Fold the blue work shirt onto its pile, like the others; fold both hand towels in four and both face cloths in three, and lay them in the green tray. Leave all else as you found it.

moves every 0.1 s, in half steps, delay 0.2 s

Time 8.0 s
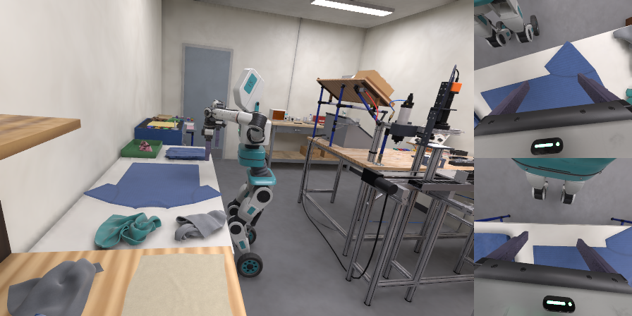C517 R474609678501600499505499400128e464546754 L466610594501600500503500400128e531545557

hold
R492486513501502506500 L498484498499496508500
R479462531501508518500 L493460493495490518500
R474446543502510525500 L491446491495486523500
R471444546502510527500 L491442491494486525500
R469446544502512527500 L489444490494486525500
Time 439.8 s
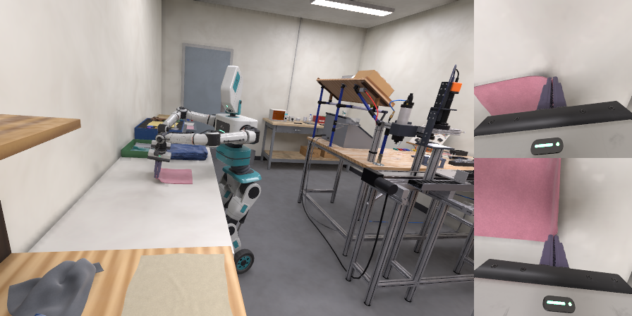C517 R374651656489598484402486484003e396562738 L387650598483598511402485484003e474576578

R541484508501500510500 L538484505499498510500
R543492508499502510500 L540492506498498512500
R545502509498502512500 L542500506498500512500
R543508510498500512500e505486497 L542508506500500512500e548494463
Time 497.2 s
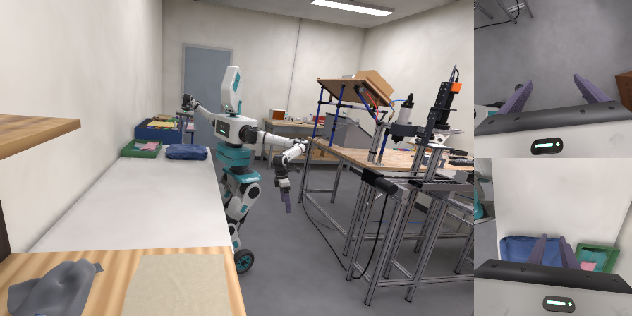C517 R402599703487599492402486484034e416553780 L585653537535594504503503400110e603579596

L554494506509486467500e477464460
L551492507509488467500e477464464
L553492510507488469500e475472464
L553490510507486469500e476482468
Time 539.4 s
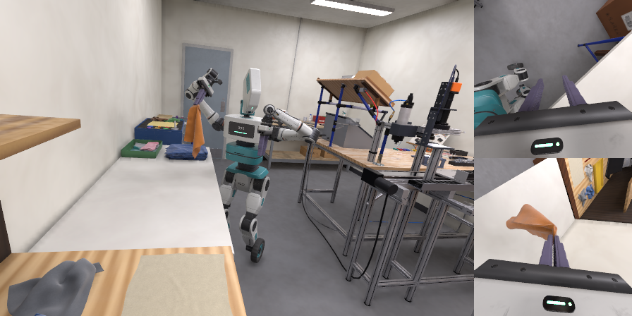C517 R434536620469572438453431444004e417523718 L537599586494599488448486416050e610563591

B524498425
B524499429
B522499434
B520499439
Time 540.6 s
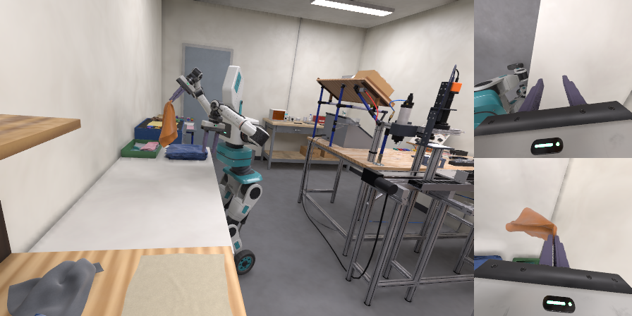C517 R391536659443572460432431473004e423522753 L465599580489599492414486450050e532563550

R502498498
hold
hold
hold
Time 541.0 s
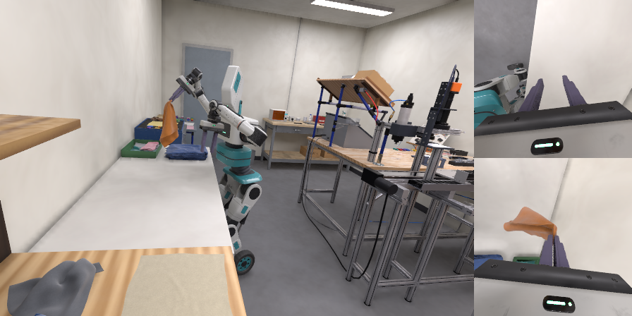C517 R391536659443572460432431473004e423522753 L465599580489599492414486451050e532563550

hold
hold
hold
hold
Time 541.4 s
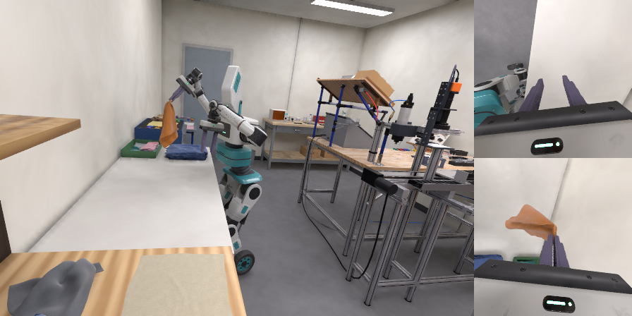C517 R391536659443572460432431473004e423522753 L465599580489599492414486451050e532563550

hold
hold
hold
hold
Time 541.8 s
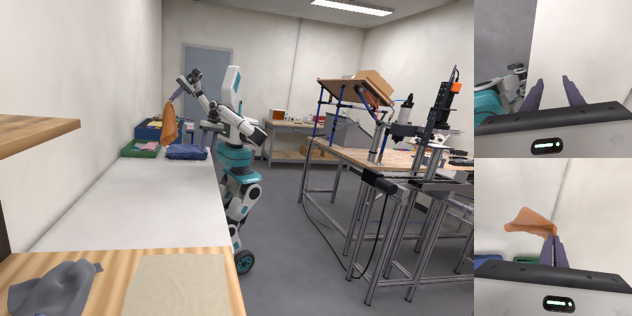C517 R391536660443572460432431473004e423522753 L465599580489599492414486451050e532563550

hold
hold
hold
hold
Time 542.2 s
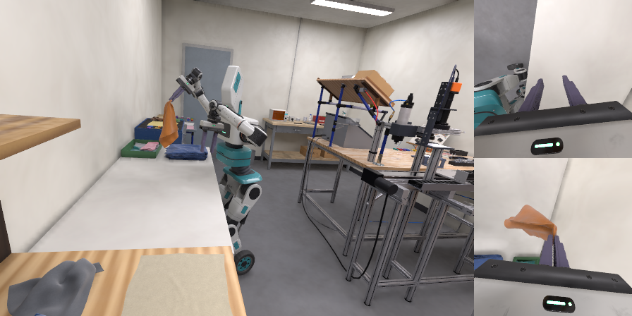C517 R391536660443572460432431473004e423522753 L465599580489599492414486451050e532563550

hold
hold
hold
hold
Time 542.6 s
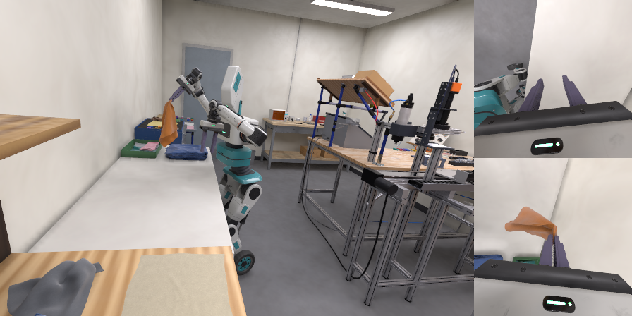C517 R391536660443572460432431473004e423522753 L465599580489599492414486451050e532563550

hold
hold
hold
hold
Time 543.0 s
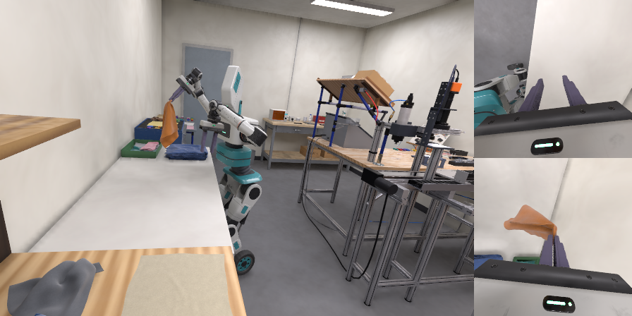C517 R391536660443572460432431473004e423522753 L465599580489599492414486451050e532563550

hold
hold
hold
hold
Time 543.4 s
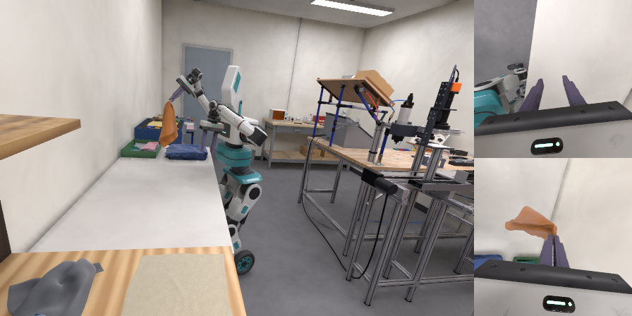C517 R391536660443572460432431473004e423522753 L465599580489599492414486451050e532563550

hold
hold
hold
hold
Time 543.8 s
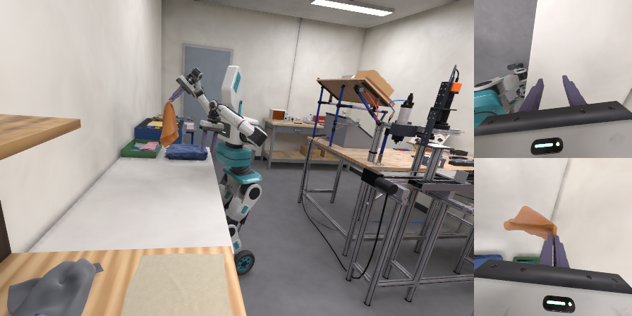C517 R391536660443572460432431473004e423522753 L465599580489599492414486451050e532563550

hold
hold
hold
hold
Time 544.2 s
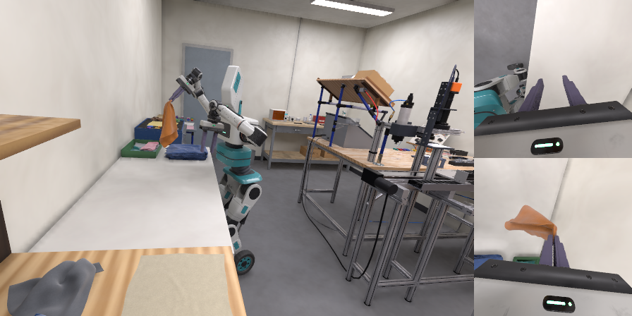C517 R391536660443572460432431473004e423522753 L465599580489599492414486451050e532563550

hold
hold
hold
hold
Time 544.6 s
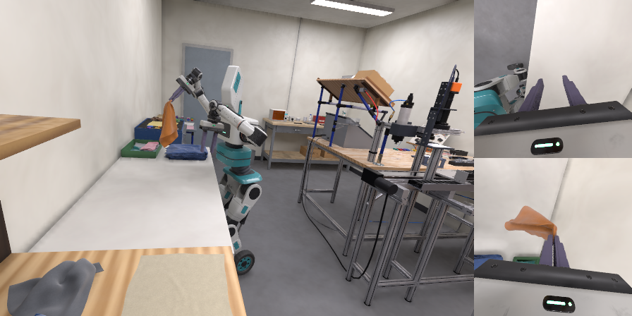C517 R391536660443572460432431473004e423522753 L465599580489599492414486451050e532563550

hold
hold
hold
hold
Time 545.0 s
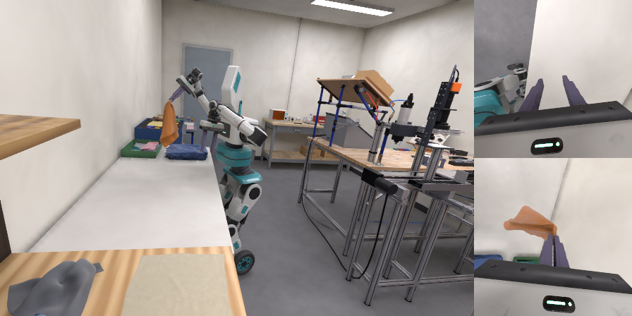C517 R391536660443572460432431473004e423522753 L465599580489599492414486451050e532563550

hold
hold
hold
hold
R498504500500508500500 L487502508503498505496
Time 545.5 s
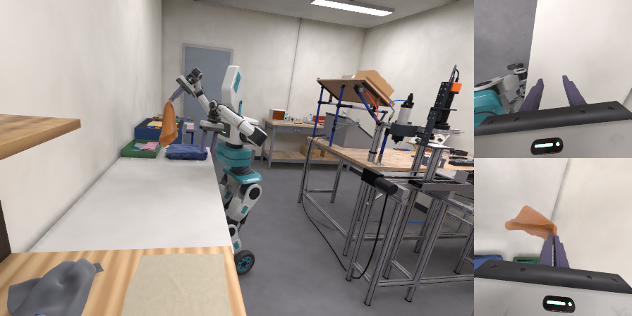C517 R391536660443572460432431473004e423522753 L465599580489599492414486451050e532563550

R496508499500516500500 L471504516506498511500
R494512499500522500500 L458506522510496518500
R492514501500528498500 L449506529513494520500
R492514501500530498500 L447506533513496522500
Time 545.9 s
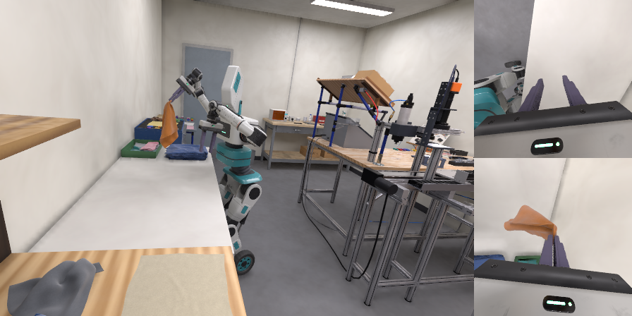C517 R390538660440572465430431479004e424521750 L461599582483598495416483449046e531564550

R492514501500528500500 L447506533513496522500
R490514501500528500500 L448504535513494522500
R490514501498530500500 L448504535513494522500
R492516501498530500500 L450504535513496522500
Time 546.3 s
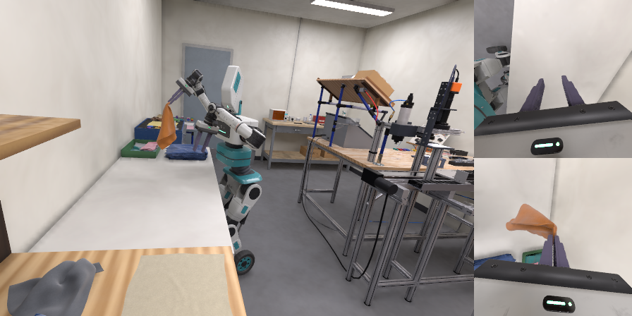C517 R388541660434573479427432494004e426517743 L449601589467594504421475444046e529566549

R492514501500528500500 L452504536513496522500e500512498
R492514503500528498500 L450502535513494522500e496508499
R492516501500528498500 L450504535513494522500
R492516501500530500500 L450502537513496522500
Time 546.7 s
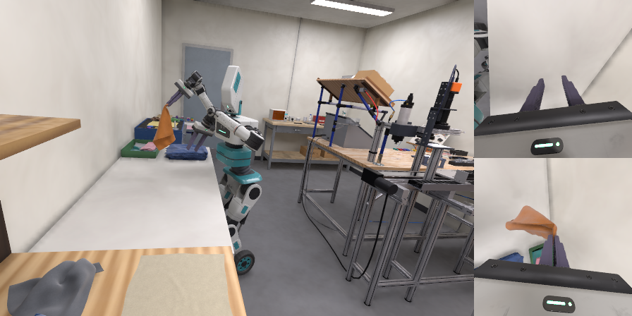C517 R386544660432573494427433511004e427515736 L438602597452587510428468438046e528569549

R494514499500530500500e512490461 L454500538515496522500
R494514501500528500500 L456498540517494521500
R494514501500528500500 L456500540519492519500
R492514503498528500500 L457500542522492515500
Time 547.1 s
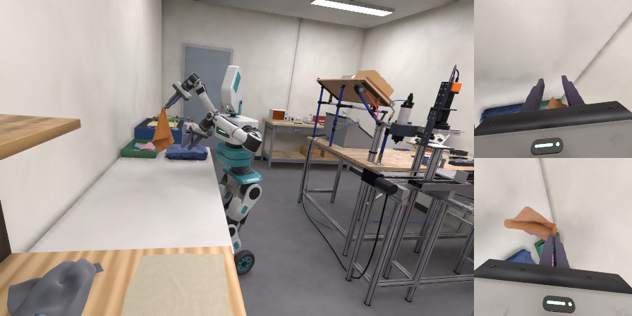C517 R384548661433574509430433527004e429513727 L427602605438577517437464431046e525572549

R492514501498528500500 L457500542524492516500
R494514501500528500500e512498461 L459498543524492516500
R494516501500528498500e520494460 L459498543524494514500
R492514501498526500500e514500462 L459498545524494514500
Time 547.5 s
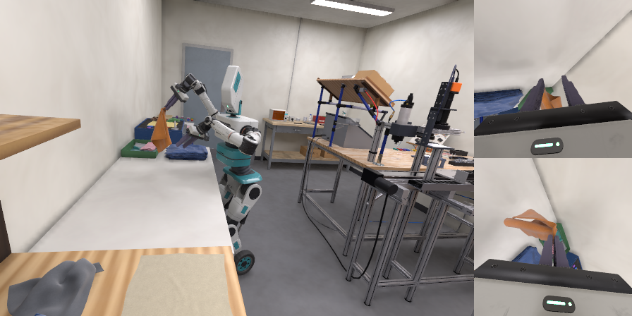C517 R383551661437574523437434541004e430513718 L417602615428565525446469422046e520578550

R490514501498526500500e502508462 L459498545524492516500
R492514501498528500500 L459498547524492516500
R492514501500528500500 L461498547524492516500
R492514501500528500500 L461496547524492516500
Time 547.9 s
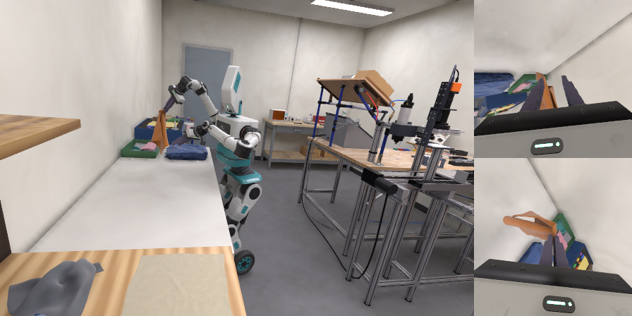C517 R381554662444575535447435554004e432514710 L408601625420552531453479414046e512585552

R492516501500528500500 L461496547522492513500e460548523
R492516499498528500500 L463496547522492513500e459556530
R492514499498526500500e508516459 L465496545522492515500e463562535
R494510501500520500500e515508464 L472496536518494513500
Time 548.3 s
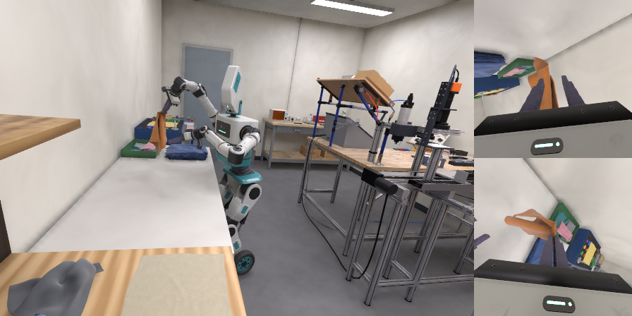C517 R379558662453575546459435565004e430519701 L399601635414537534460490409046e503596557

R496506499500514500500e512504473 L482496524513496508500
L492498511507498505500
L497500504
hold
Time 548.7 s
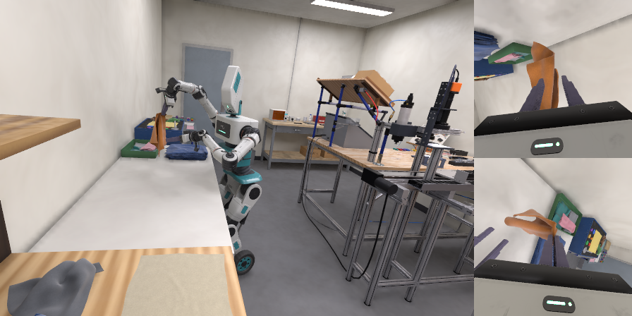C517 R378560662461576552468436570004e433520695 L393600643410526534464499407046e499604562

hold
hold
R500500500500502500500
hold
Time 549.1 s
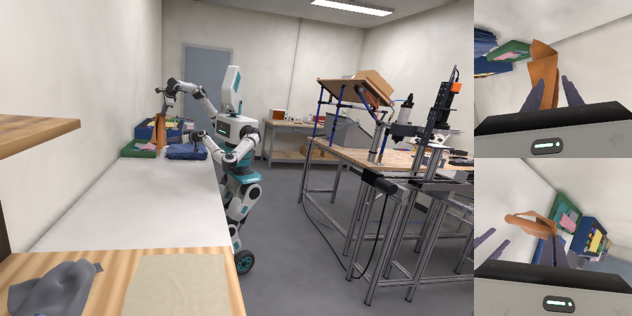C517 R378560662461576552468436570004e433520695 L393600643410525535464499407046e499605562

hold
hold
hold
hold
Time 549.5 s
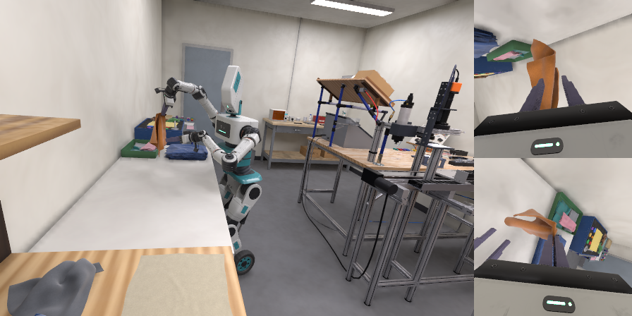C517 R378560662461576552469436570004e433520695 L393600643410525535464499407046e499605562

hold
hold
hold
hold
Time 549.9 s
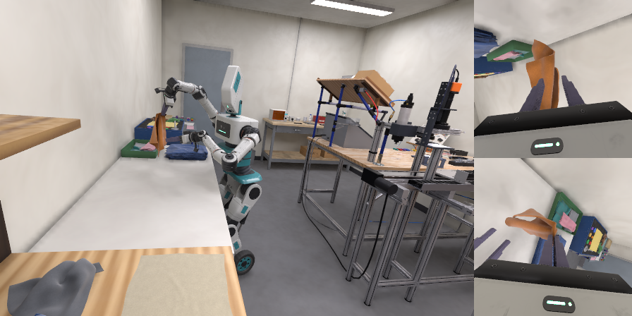C517 R378560662461576552469436570004e433520695 L393600643410525535464499407046e499605562

hold
hold
hold
hold
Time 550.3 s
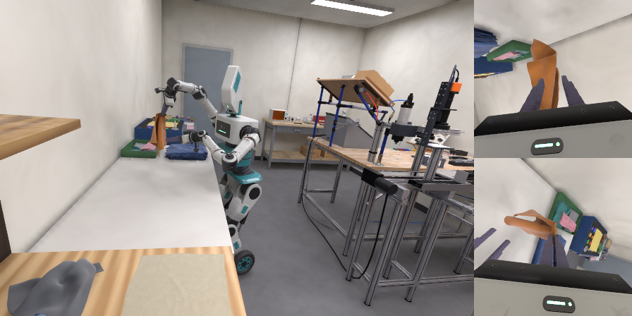C517 R378560662461576552469436570004e433520695 L393600643410525535464499407046e499605562

hold
hold
hold
hold
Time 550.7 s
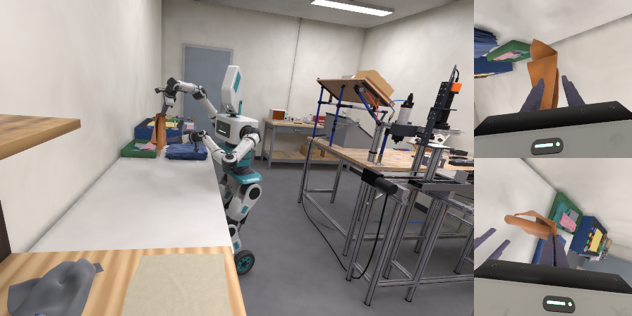C517 R378560662461576552469436570004e433520695 L393600643410525535464499407046e499605562

hold
hold
hold
hold
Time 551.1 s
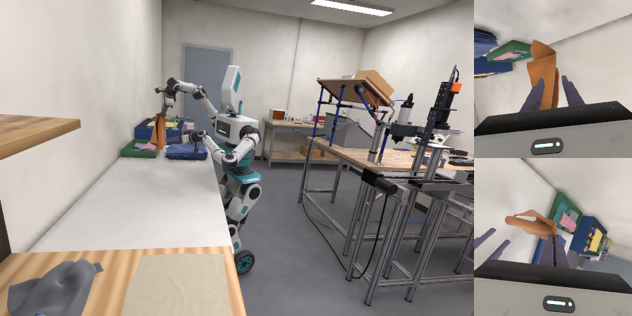C517 R378560662461576552469436570004e433520695 L393600643410525535464499407046e499605562

hold
hold
hold
hold
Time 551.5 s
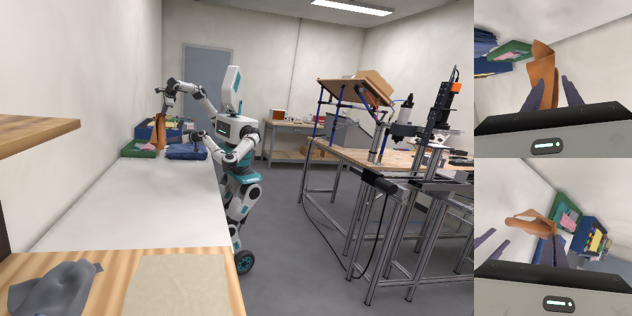C517 R378560662461576552469436570004e433520695 L393600643410525535464499407046e499605562

hold
hold
hold
hold
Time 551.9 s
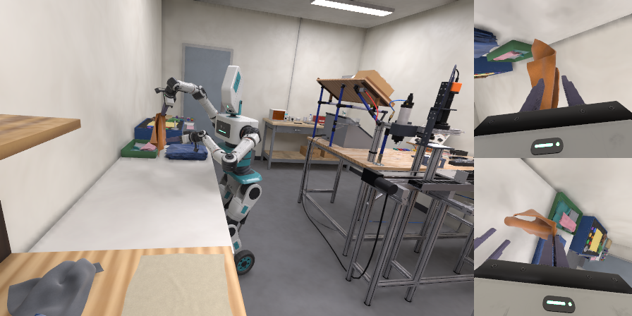C517 R378560662461576552469436570004e433520695 L393600643410525535464499407046e499605562

hold
hold
hold
hold
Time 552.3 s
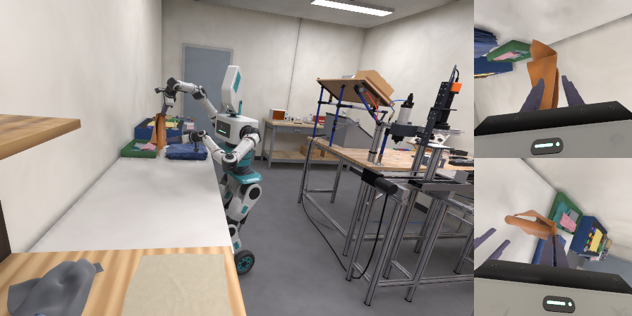C517 R378560662461576552469436570004e433520695 L393600643410525535464499407046e499605562

hold
hold
hold
hold
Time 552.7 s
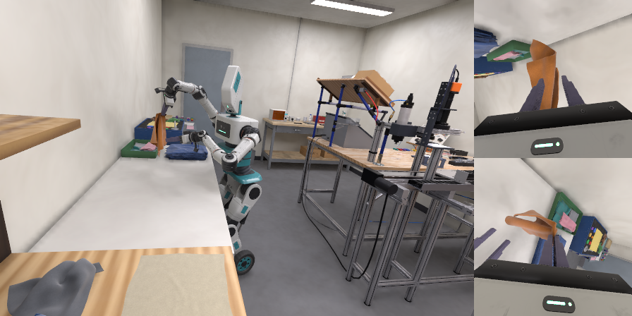C517 R378560662461576552469436570004e433520695 L393600643410525535464499407046e499605562

hold
hold
hold
L495502493500504500474
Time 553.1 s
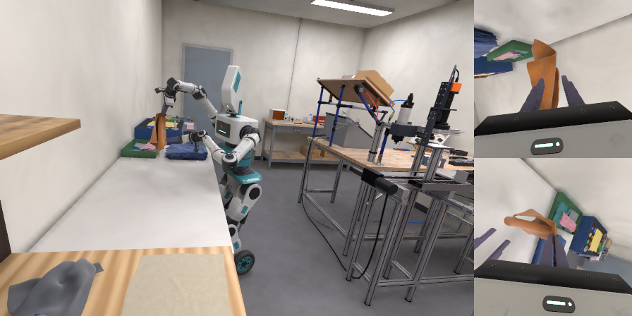C517 R378560662461576552469436570004e433520695 L393600643410525535464499407046e499605562

L488504484500510500500
L481504475500516500500
L477504474500520500500
L477506478500524500500
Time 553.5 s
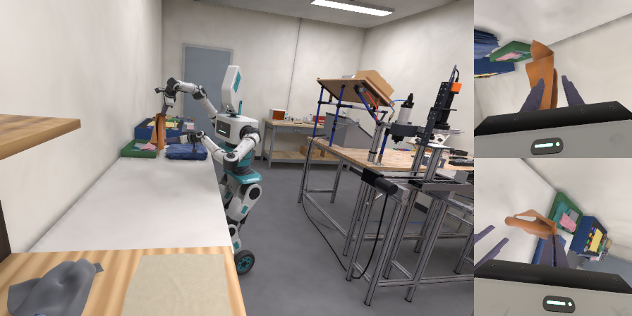C517 R378560662461576552469436570004e433520695 L391601640412525541458499409039e502601559

L476504486502528500500
L483502508504526501500e479372493
L490502515504518501500e470354514
L489500490500508500500e476352527
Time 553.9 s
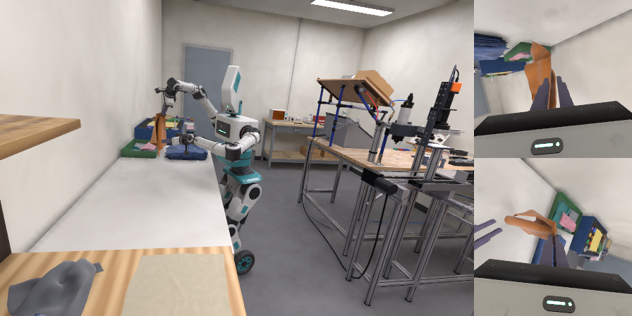C517 R378560662461576552469436570004e433521695 L386602638422524557441500419020e501580556

L484496469498502502500e483380532
L487500480500504502500e479424533
L491504495500510500500e477448531
L488506500500518500500e466462538
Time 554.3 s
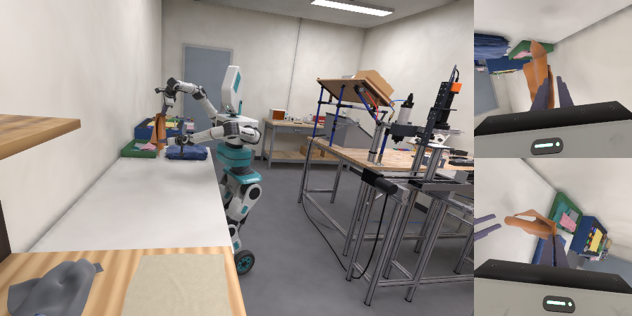C517 R378560662461576552469436570004e433521695 L383601635424522561437499422020e496555562

L482506501500526500500e455478542
L480510513500522500500e459504530
L478510527e470524514
L477508535e477530507
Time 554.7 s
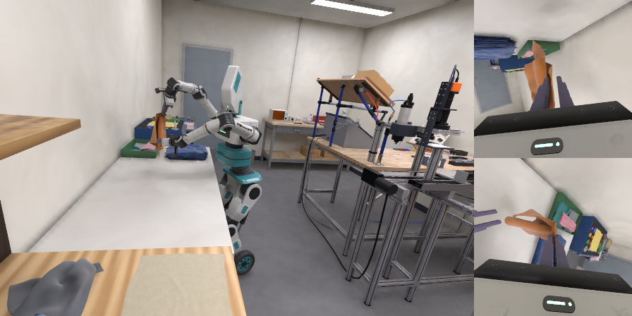C517 R378560662461576552469436570004e433521695 L379603636435522572425498433020e488551570

L477508535e479528507
L475510535e478524511
L473508532e475520517
L478508527e475516519
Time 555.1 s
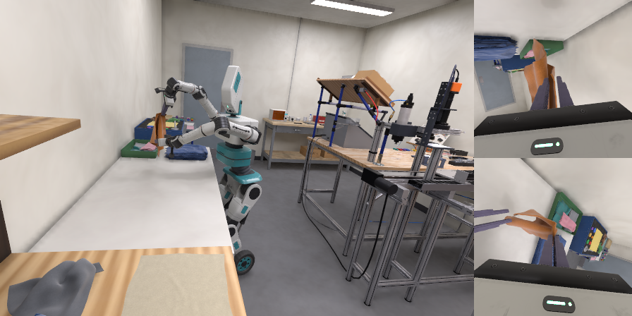C517 R378560662461576552469436570004e433520695 L374605643435522573425499434020e482557572

L483506518500500500500e484506516
L491502509e491504509
Le498502502
hold
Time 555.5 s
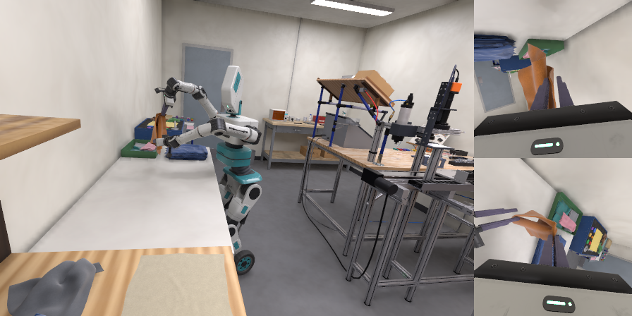C517 R378560662461576552469436570004e433521695 L370606648435522573425499434020e478559575

L500502500
hold
hold
hold
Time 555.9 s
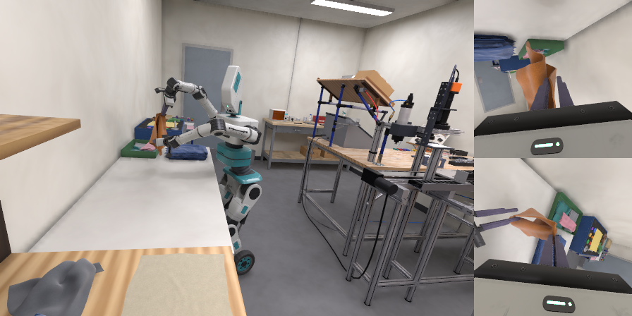C517 R378560662461576552469436570004e433521695 L370606648435522573425499434020e478559575

hold
hold
hold
hold
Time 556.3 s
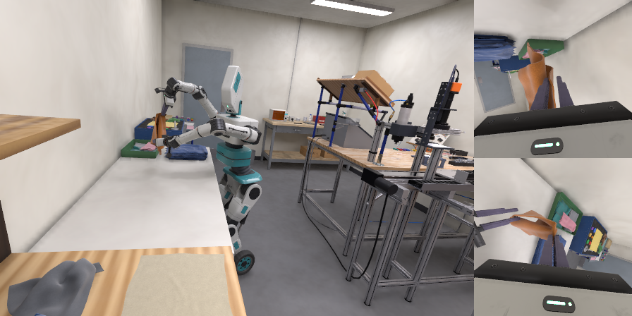C517 R378560662461576552469436570004e433521695 L370606648435522573425499434020e478559575

hold
hold
hold
hold
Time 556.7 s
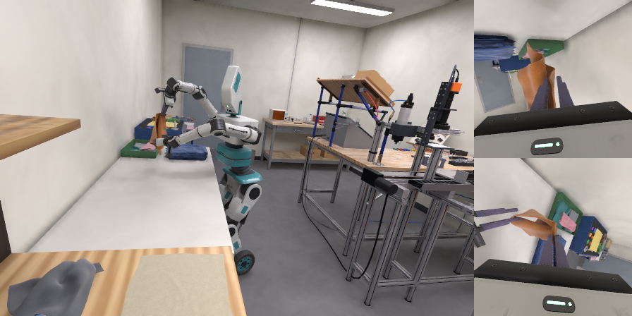C517 R378560662461576552469436570004e433521695 L370606648435522573425499434020e478559575

hold
hold
hold
hold
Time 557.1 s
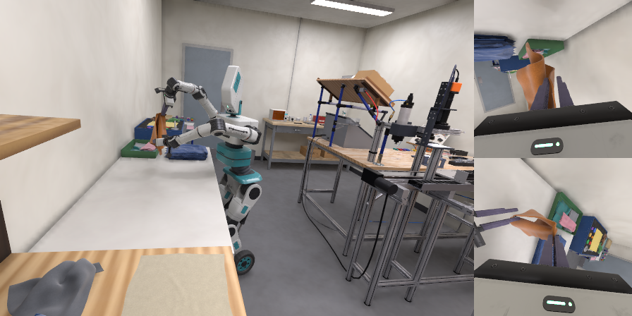C517 R378560662461576552469436570004e433521695 L370606648435522573425499434020e478559575

hold
hold
hold
hold
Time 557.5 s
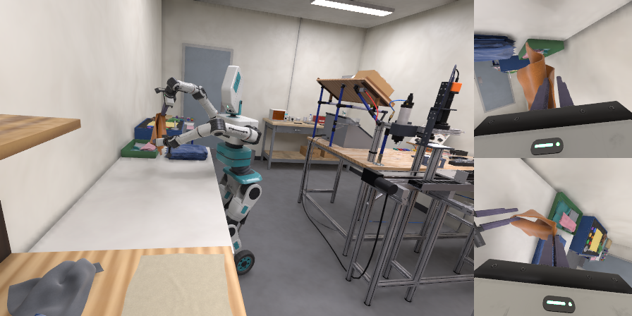C517 R378560662461576552469436570004e433521695 L370606648435522573425499434020e478559575

hold
hold
hold
hold
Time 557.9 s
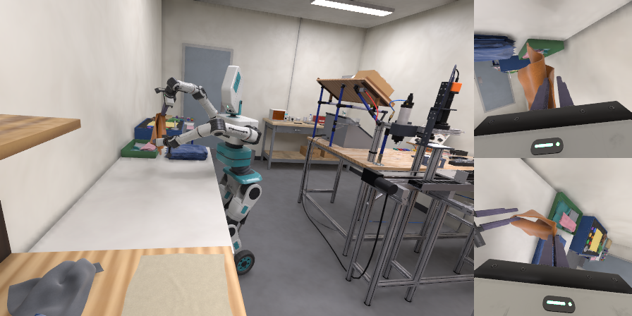C517 R378560662461576552469436570004e433521695 L370606648435522573425499434020e478559575

hold
hold
L500500500500500500480
L498500502
hold
